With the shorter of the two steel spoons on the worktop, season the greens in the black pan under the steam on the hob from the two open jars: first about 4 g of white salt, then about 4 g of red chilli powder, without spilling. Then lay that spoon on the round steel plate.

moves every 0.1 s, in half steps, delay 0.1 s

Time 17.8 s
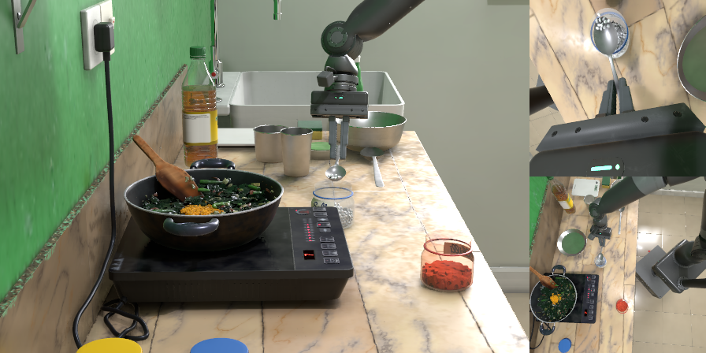C517 R539615672495592460401500513008e625506690

R498506494464500504500
R498506496472500504500
R498504498482500503500
R500500498490500501500
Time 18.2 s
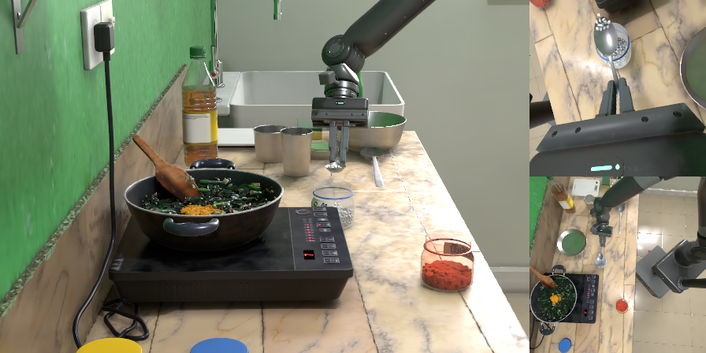C517 R538617671492579439401500513008e624510701

hold
hold
hold
hold
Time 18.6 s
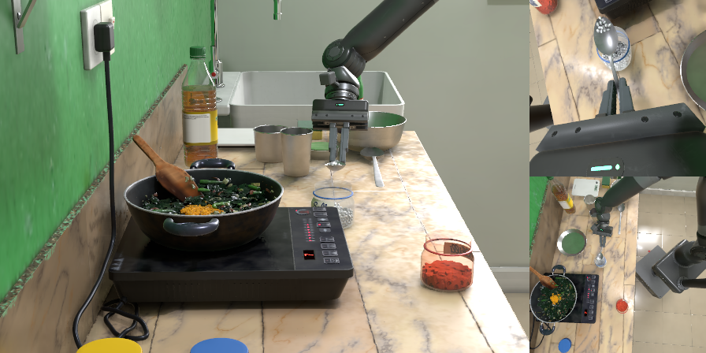C517 R538617671491576436401500513008e623511703

hold
hold
R500496500506500500500
R500492502512500499500
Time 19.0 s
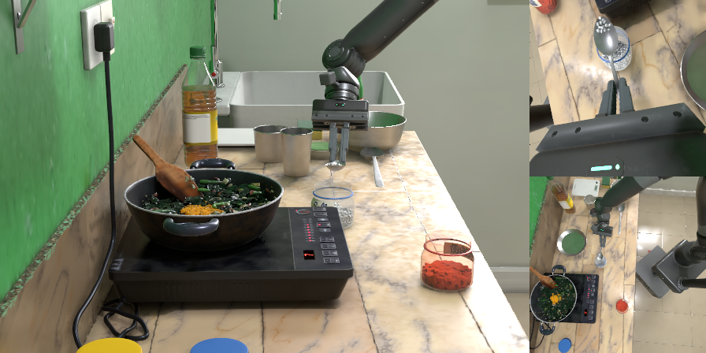C517 R538617671492576436401500513008e623511703

R502486502524500497500
R502480506532500496500
R500474504538500494500
R500474504540500494500
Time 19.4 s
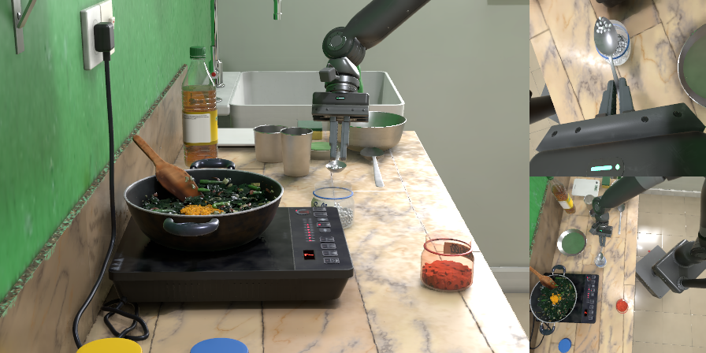C517 R539614671493587450401500513008e625507696

R500474498542500495500
R500474496542500495500
R498474492540500494500
R499476490540500494500
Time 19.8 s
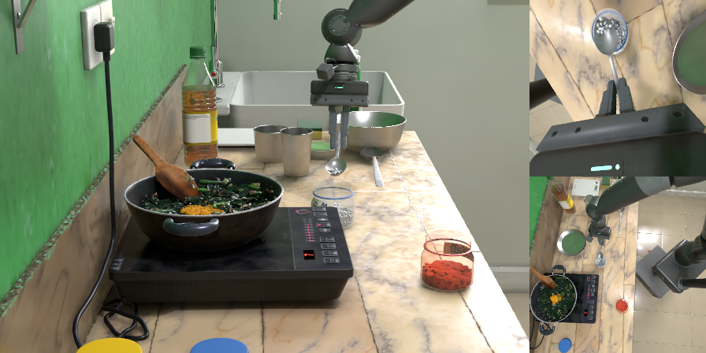C517 R539609671497597477401500514008e627503683

R499476490542500495500
R499476488542500495500
R499476486540500494500
R499478482540500494500
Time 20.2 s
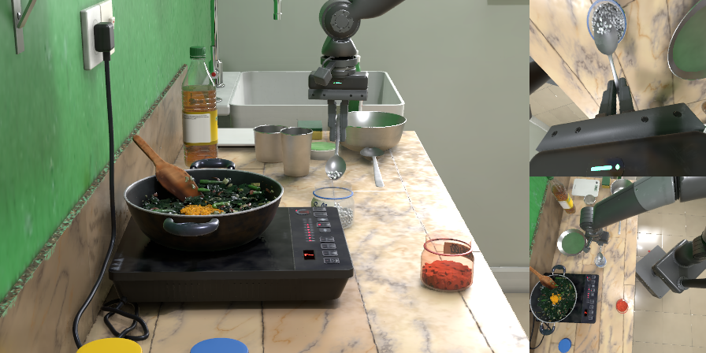C517 R538604669501600505401500514008e628501671

R497478482540500494500
R497480480542500495500
R497484478542500495500
R498488474540498494500
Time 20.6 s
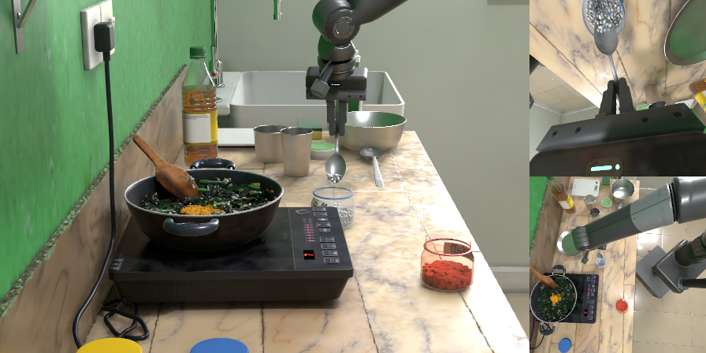C517 R538600665504594533401500514008e626503661

R497492476540500494500
R497498478538500494500
R497512480532500496500
R497528486524500497500
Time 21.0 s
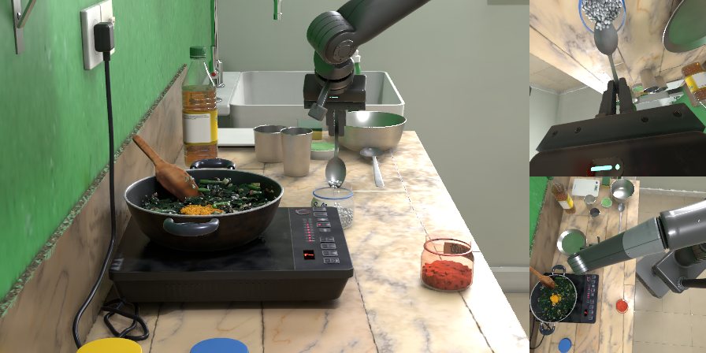C517 R537599661508582557401500513008e622507650

R499542490
R502548496
R502546500498500500500
R500544500492498502500e487508511
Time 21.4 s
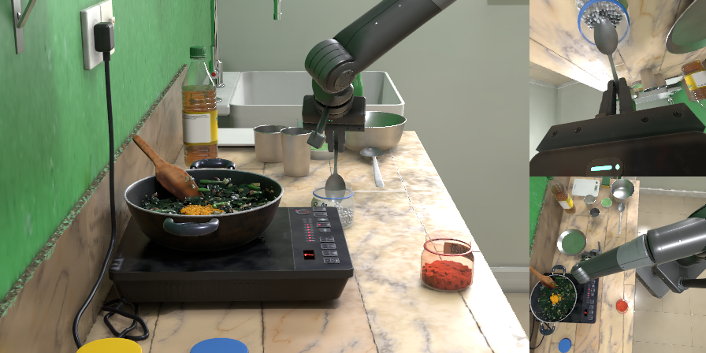C517 R537608659508577563401500514008e617512644

R500532500484500503500
R500524500476500505500
R500520500470500504500
R500518502468500504500
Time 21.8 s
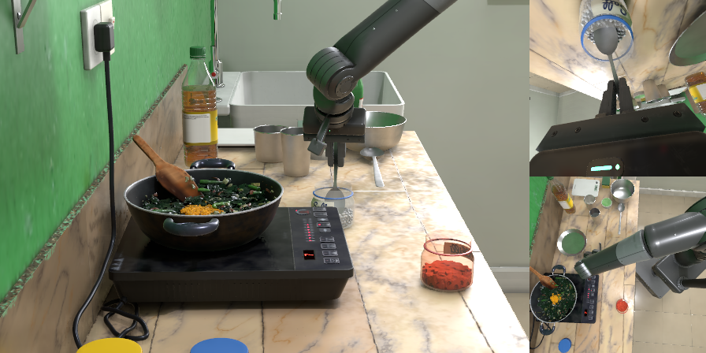C517 R537614659507584553401499513008e616512648

R502512506468500504500
R501504510468500504500
R503498516468500504500
R501494518470500504500
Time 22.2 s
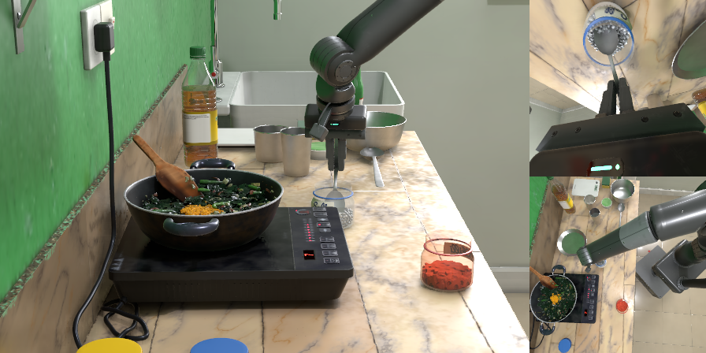C517 R537616660504594534401500514008e618509656

R503490520472500502500
R503490520474500502500
R503488520472500504500
R503492520470500504500
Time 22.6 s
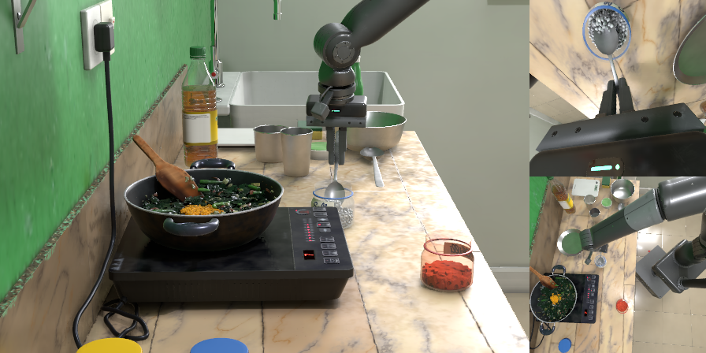C517 R538615664502599515401500513008e622505665

R503494522468500504500
R503498522466500504500
R503500522462500504500
R503504520460500506500
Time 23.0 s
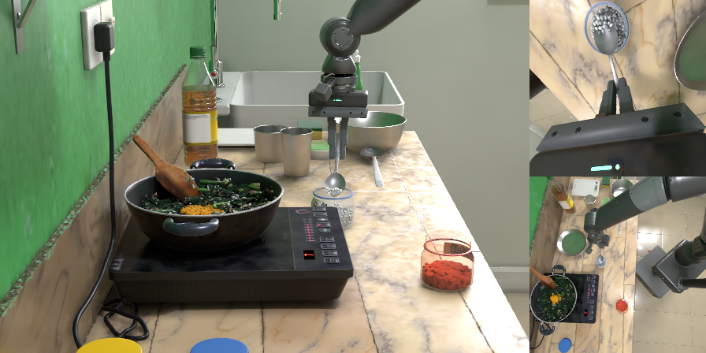C517 R538614669499600492401500513008e625503676

R501508516458500505500
R501508510458500505500
R502510504460500506500
R502508500460500506500
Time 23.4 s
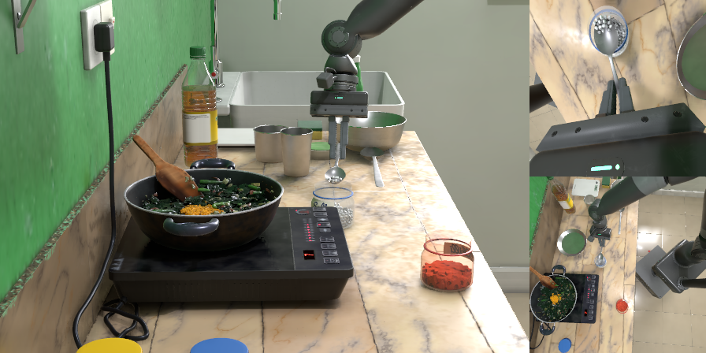C517 R538615671495593465401500513008e626505689

R500510496460500504500
R500508496462500504500
R500506494470500504500
R500504498480500503500
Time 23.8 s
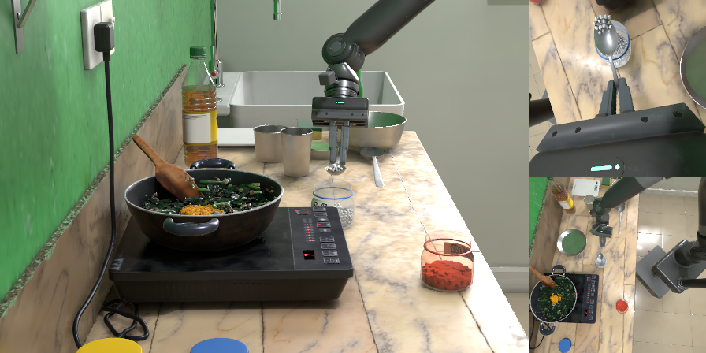C517 R539617671492581442401500513008e625510702

R498500498490500501500
hold
R500498498498500500500
hold
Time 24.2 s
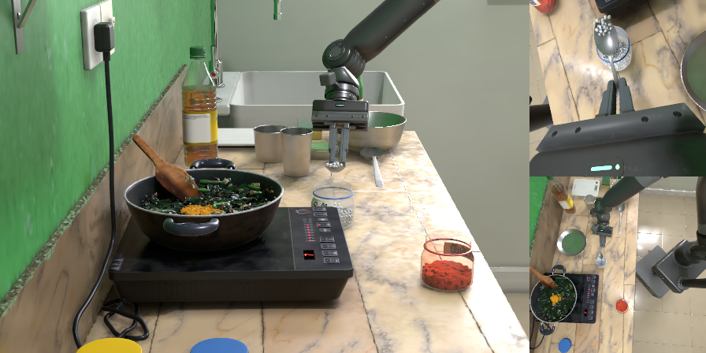C517 R538617670491577437401500513008e624512707

hold
hold
hold
hold
